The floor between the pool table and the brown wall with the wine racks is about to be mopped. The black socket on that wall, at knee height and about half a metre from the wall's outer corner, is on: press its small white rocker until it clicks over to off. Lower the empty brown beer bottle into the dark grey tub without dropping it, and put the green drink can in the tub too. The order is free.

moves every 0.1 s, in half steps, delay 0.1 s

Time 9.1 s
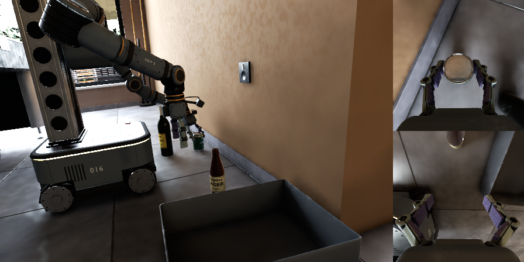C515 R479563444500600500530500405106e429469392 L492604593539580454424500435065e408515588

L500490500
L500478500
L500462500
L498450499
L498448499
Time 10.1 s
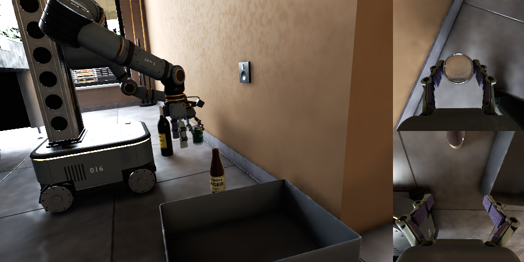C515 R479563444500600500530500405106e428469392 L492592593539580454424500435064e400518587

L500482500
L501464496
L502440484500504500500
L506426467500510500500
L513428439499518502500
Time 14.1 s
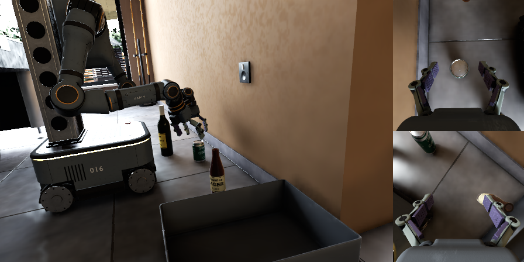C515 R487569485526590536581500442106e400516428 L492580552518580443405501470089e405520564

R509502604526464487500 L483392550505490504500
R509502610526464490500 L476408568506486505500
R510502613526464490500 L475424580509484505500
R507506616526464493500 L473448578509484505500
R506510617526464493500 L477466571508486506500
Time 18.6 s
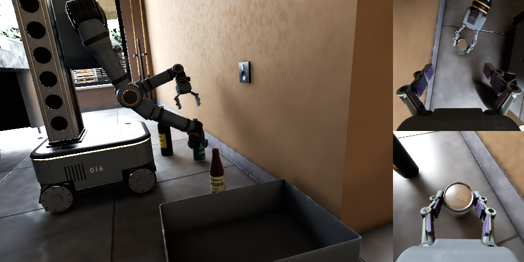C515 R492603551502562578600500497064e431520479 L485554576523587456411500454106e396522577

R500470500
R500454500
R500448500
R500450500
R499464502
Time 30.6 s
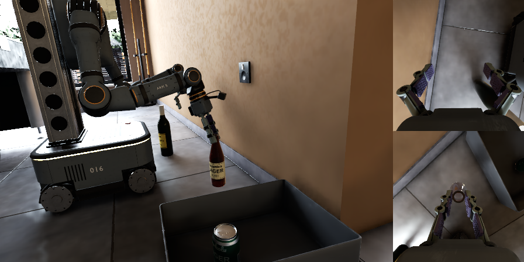C515 R510562457529595488463500407027e420517429 L485554575523587456411500454106e396522577

R560422428498498499500
R569426417
R573430412
R569440407
R564448400498498499500
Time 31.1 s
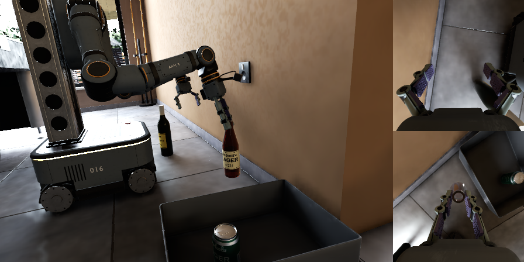C515 R523547441529595489464501407027e434501413 L485554575523587456411500454106e396522577

R553462389
R544476381
R531500381
R521526387497498498500
R513560403
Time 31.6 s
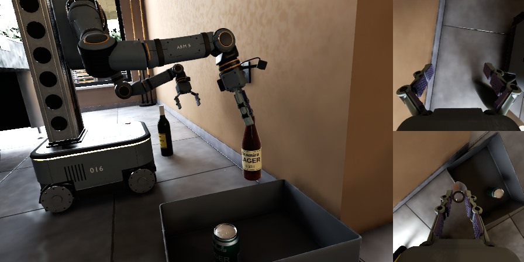C515 R536541414530595490465501406027e439485403 L485554575523587456411500454106e396522577

R510588421
R506610448
R502616468
R498610486
R497596495
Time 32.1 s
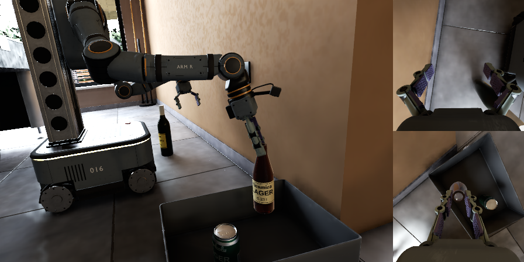C515 R538562400530595489465501406027e441495411 L485554575523587456411500454106e396522577

R498574503
R496554505
R497536507
R496524505
hold
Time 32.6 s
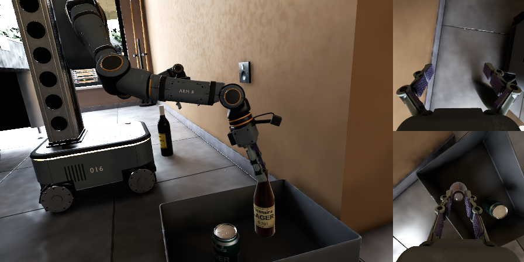C515 R538576399530595489465500406027e443500417 L485554575523587456411500454106e396522577

hold
hold
R498504503
hold
hold
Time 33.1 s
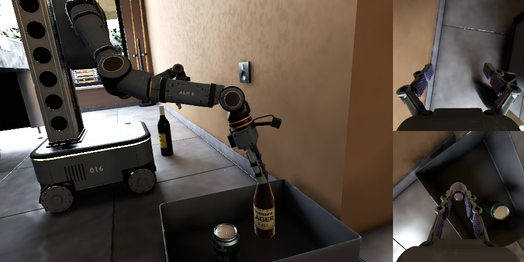C515 R538577399530595489465500406027e443501417 L485554575523587456411500454106e396522577

hold
R496504502502500501531
hold
hold
R496502502500500500500
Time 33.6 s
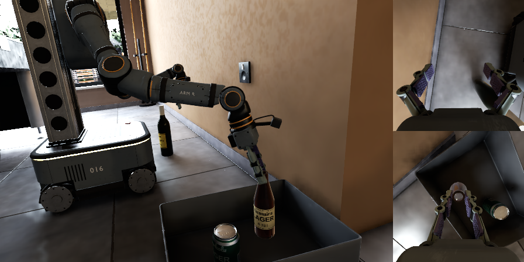C515 R538577399530595489466500406028e444501418 L485554575523587456411500454106e396522577

R499494502
R499490502
R499480502
R499466502
R500438503
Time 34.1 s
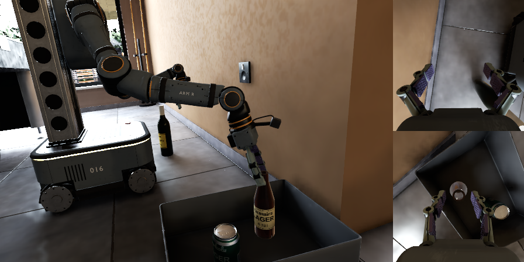C515 R538576400530595489465500406058e443501417 L485554575523587456411500454106e396522577

R500416510501498498500
R497402533498494496500
R493402563498490493481
R489410591497484490500
R488422605497482490500
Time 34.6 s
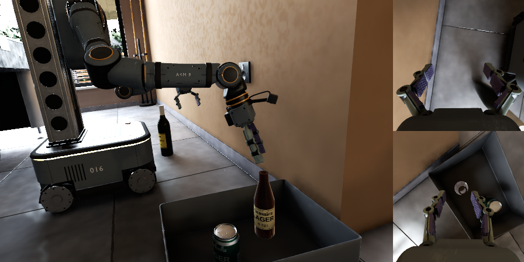C515 R537557407534593489469500405056e437492406 L485554575523587456411500454106e396522577

R489432617499480489500
R489438622499480489500
R489442627500478487500
R489444627500478487500
R489444627498478486500
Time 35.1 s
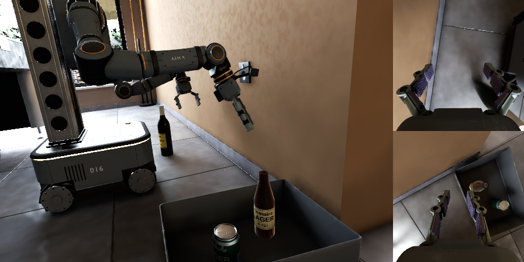C515 R535543433544590493484500401039e435494407 L485554575523587456411500454106e396522577

R488442624498478486500
R488436621500478484500
R488430618501478486500
R490426615501476486500
R491422613502476484500
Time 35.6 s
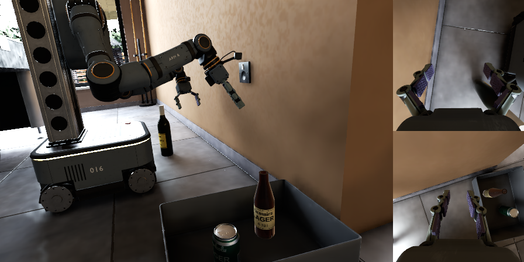C515 R533531457553585499499500400039e435505418 L485554575523587456411500454106e396522577

R493418612501474483500
R494414610502474481500
R496414607502474484500
R499416604504476485500
R504426591503480487500
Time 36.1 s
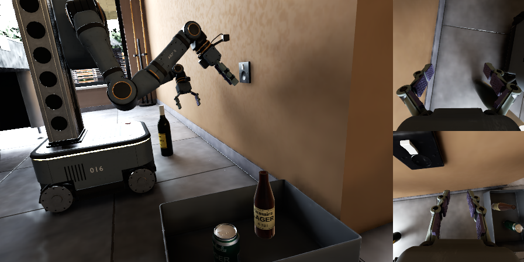C515 R531514482562577512518500402039e439517443 L485554575523587456411500454106e396522577

R510438577504484488500
R516458554502488491500
R517474537502492494500
R513488518
hold
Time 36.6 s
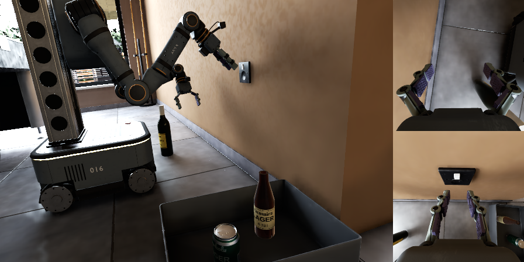C515 R534501497566572521530500405039e443518465 L485554575523587456411500454106e396522577

hold
hold
hold
hold
hold
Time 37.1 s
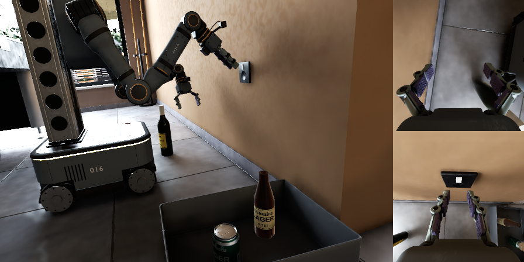C515 R535501498566572521531500405039e444517466 L485554576523587456411500454106e396522577

R497498498
hold
hold
hold
R500498500500500500460
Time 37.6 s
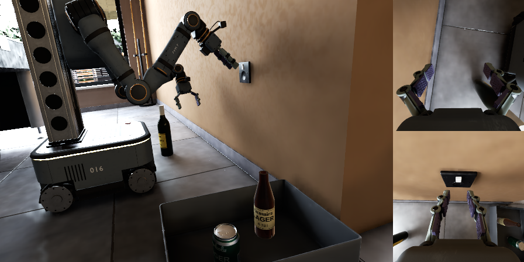C515 R535501498566572521531500405039e443518466 L485554576523587456411500454106e396522577

R504498501
R507500503
R510500503
R510500503
R510498503
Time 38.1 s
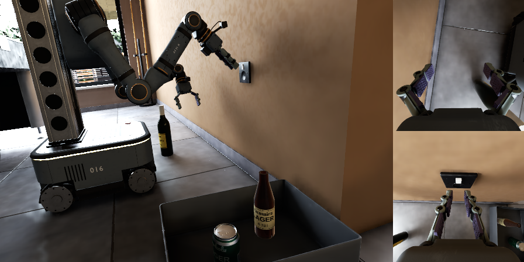C515 R536501499566572521531500405020e444517466 L485554576523587456411500454106e396522577

R510498503
R510498503
R510500503
R510500503
R510498503
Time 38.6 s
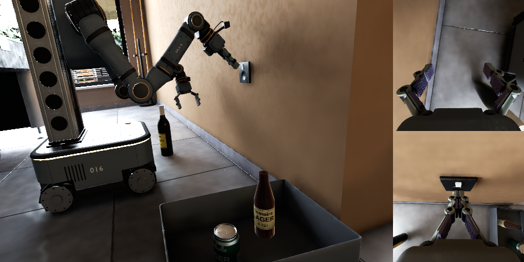C515 R538502499566572521531500405000e446516467 L485554575523587456411500454106e396522577

R509496502
R506496502
R506498502
R506498502
R507498503
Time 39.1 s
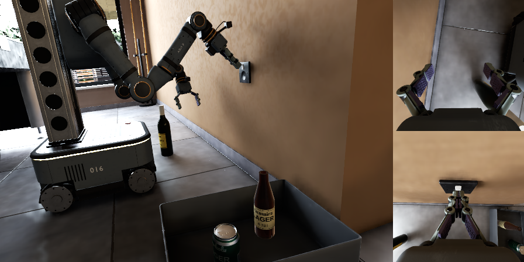C515 R541502500566572521531500405000e447515468 L485554576523587456411500454106e396522577

R506496502
R507498503
R507498503
R500498500
hold
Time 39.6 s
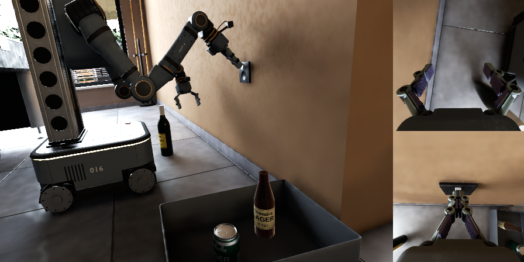C515 R542501500566572521531500405000e448515468 L485553575523587456411500454106e396522577

hold
hold
hold
hold
R490498497
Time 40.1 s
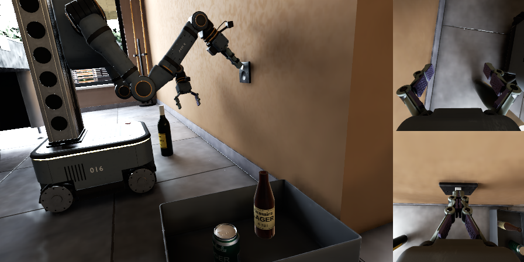C515 R542501500566572521531500405000e448515468 L485554576523587456411500454106e396522577

R479498494500500500540
R462498487500500500540
R448498484500500500540
R437498480500500500540
R431498478500500500540
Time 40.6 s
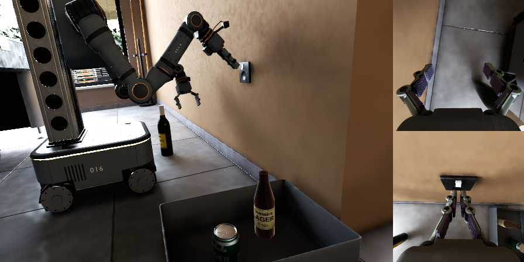C515 R536501499566572521531500405013e444517466 L485554576523587456411500454106e396522577

R432500476500500500540
R438500481500500500540
R451500484499500502540
R465500490500500503537
hold
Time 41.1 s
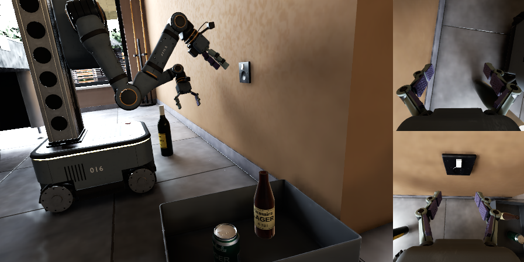C515 R522501494567571521531500405083e435521460 L485554575523587456411500454106e396522577

R491500498
R497498500500500500500
hold
R498498499
hold
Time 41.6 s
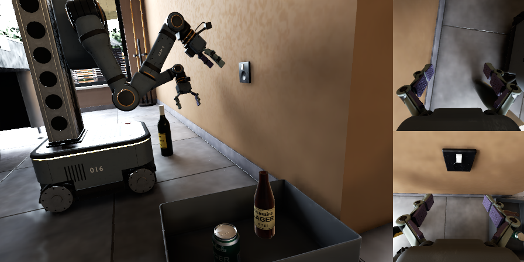C515 R520501494566572521530500405106e434521459 L485554576523587456411500454106e396522577

hold
hold
hold
hold
hold
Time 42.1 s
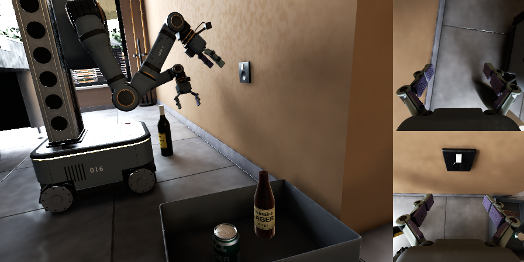C515 R520501494566572521530500405106e434521458 L485554575523587456411500454106e396522577

hold
hold
hold
hold
hold
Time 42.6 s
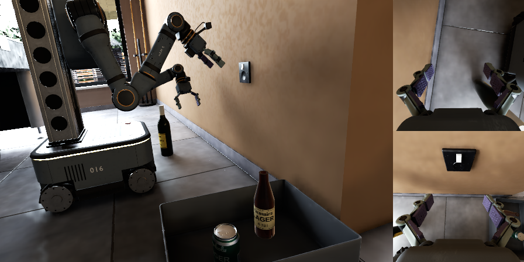C515 R520501494566572521530500405106e434521458 L485554575523587456411500454106e396522577

hold
hold
hold
hold
